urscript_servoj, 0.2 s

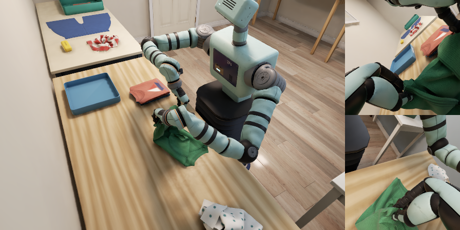R joints 90 36 -65 108 120 -84 8, 380 42 165, 4 -17 -98, -25 95 -18, 0, tips 11 31 105, 18 42 105, 1 45 105. L joints 51 40 -21 103 109 -86 -2, 514 83 166, 7 -27 -96, -25 93 -28, 0, tips 16 -35 103, 17 -49 106, 4 -45 105. Torso joints 214. Base. Camera 784 691 851, -35 -63 -69, -88 48 1
servoj([1.5623, 0.6292, -1.1334, 1.8878, 2.0893, -1.4651, 0.1467]) # right
rq_move(255) # right
set_thumb([0.011, 0.031, 0.105]) # right
set_index([0.018, 0.042, 0.105]) # right
set_middle([0.001, 0.045, 0.105]) # right
servoj([0.8957, 0.7029, -0.3718, 1.7895, 1.8950, -1.4969, -0.0284]) # left
rq_move(255) # left
set_thumb([0.016, -0.035, 0.103]) # left
set_index([0.017, -0.049, 0.106]) # left
set_middle([0.004, -0.045, 0.105]) # left
set_torso([0.214])
set_base([0.000, 0.000, 0.0000])

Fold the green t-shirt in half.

servoj([1.5877, 0.5569, -1.1601, 1.8479, 2.0579, -1.4564, 0.1812]) # right
set_thumb([0.019, 0.073, 0.077]) # right
set_index([0.014, 0.013, 0.087]) # right
set_middle([0.005, 0.031, 0.098]) # right
servoj([0.8301, 0.7398, -0.3221, 1.8138, 1.9383, -1.4882, -0.0839]) # left
rq_move(253) # left
set_thumb([0.019, -0.071, 0.079]) # left
set_index([0.016, -0.019, 0.089]) # left
set_middle([0.004, -0.031, 0.097]) # left
set_base([0.000, 0.000, -0.0001])
